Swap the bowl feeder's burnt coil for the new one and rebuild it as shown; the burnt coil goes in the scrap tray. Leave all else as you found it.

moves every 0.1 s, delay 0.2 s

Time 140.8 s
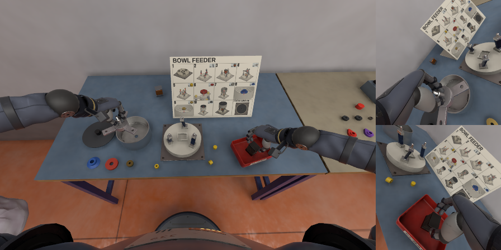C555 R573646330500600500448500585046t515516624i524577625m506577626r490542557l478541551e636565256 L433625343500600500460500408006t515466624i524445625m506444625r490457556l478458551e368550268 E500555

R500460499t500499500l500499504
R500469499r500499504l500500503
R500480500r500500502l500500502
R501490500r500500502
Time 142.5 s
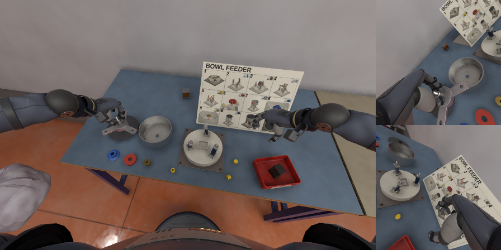C555 R572627330500600500448500585057t515511624i524583625m506582626r490540566l479539560e637559253 L433625343500600500460500408006t515466624i524445625m506444625r490457556l478458551e368550268 E500555

B522501565
B520501559
B517501550
B513501538
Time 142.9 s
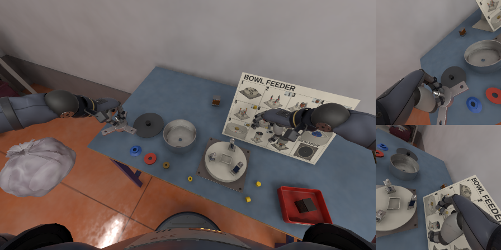C555 R572627330500600499448501585057t515511624i524583625m506582626r490540566l479539560e638559248 L433625342500600500461500408006t515466624i524445625m506444625r490457556l478458551e369550269 E500555

L502498499 B508500524
R501499498
R502499497 L503497499
hold
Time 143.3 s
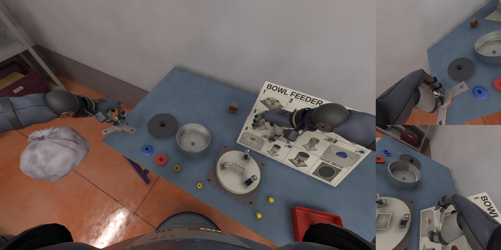C555 R573627330501600499448501585057t515511624i524583625m506582626r490540566l479539560e638559252 L433625342500600500461500408006t515466624i524445625m506444625r490457556l478458551e368550267 E500555

hold
hold
hold
R500500500
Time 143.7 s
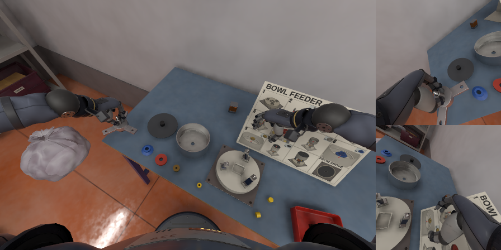C555 R573627330500600500448500585057t515511624i524583625m506582626r490540566l479539560e638559252 L433625343500600500461500408006t515466624i524445625m506444625r490457556l478458551e368550268 E500555

hold
hold
hold
R499489507500503500500t500504500i500496500m500495500
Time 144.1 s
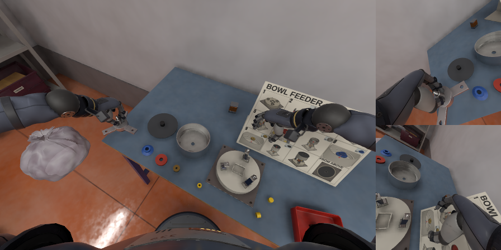C555 R573627330500600500448500585057t515511624i524583625m506582626r490540566l479539560e637559252 L433625343500600500461500408006t515466624i524445625m506444625r490457556l478458551e368550268 E500555

R497477516500505500500i499498500m500498499l500500499
R495466524500508500500t500511499i499495500m500495499r500500498l500501498
R495460528500510500500t500502500i500499500m500499500r500500501l500501500
R495457530500510500500t500508499i500494499m500494499r500500499l500500499
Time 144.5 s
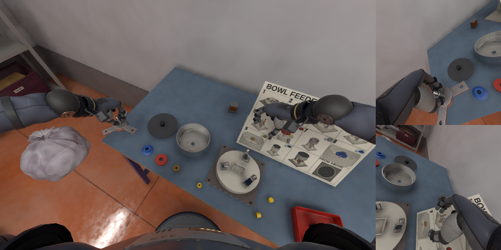C555 R572618336500600500454500589049t515516624i523580625m506579625r490540565l479539559e637559256 L433625343500600500461500408006t515466624i524445625m506444625r490457556l478458551e368550268 E500555

R495457531500510500500t500497500i500499500m500500501r500500501l500500501
R494462535500511500500
R493470541500511500500m500502501
R492481547500511500500e478500542
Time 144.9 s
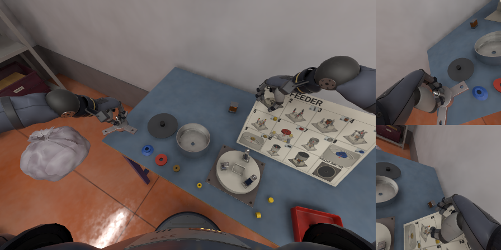C555 R569600351500600499469501595044t515518624i523577625m506577625r490540566l479539559e632560269 L433625343500600500461500408006t515466624i524445625m506444625r490457556l478458551e368550268 E500555

R491492550500511499500e474501542
R491502551501511499500e472503539
R492511548501511500500
R494527538501511500500
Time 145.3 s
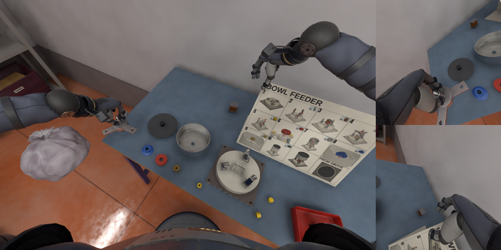C555 R565596375500600499487501599047t515516624i523577625m506577626r490540566l479539559e621560287 L433625343500600500461500408006t515466624i524445625m506444625r490457556l478458551e368550268 E500555

R496541527501512499500
R498550518501512499500
R499553512501511500500
R499554509501510500500
